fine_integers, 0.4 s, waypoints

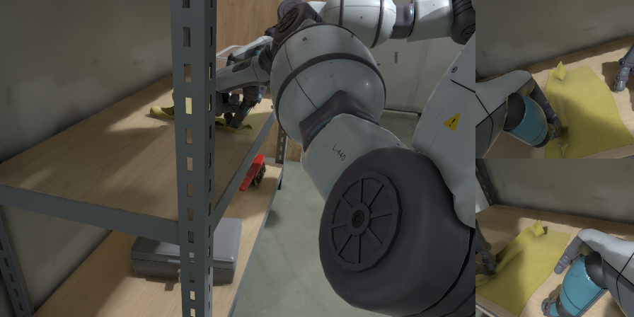R 579 -365 478, -13 53 -84, 99 15 -6, 31, tips 22 24 153, 21 95 155, 9 55 93. L 562 -201 472, 11 -28 -95, -99 -14 -8, 0, tips 18 -51 152, 25 -63 155, 9 -56 79. Camera 359 517 757, 22 -86 -45, -96 -27 4
57856,-36458,47757,-17312,-19813,-4521,3104,2154,2365,15335,2119,9530,15497,882,5488,9303,56217,-20090,47150,22379,-19662,4068,0,1774,-5139,15229,2532,-6256,15451,880,-5563,7867

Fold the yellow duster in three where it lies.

62414,-33385,50903,-16500,-21022,-5605,2965,2142,2284,15340,2137,9186,15500,879,5489,9315,56154,-20009,46839,22405,-19675,4025,0,2509,-7861,14084,3128,-3436,14087,880,-5566,7856
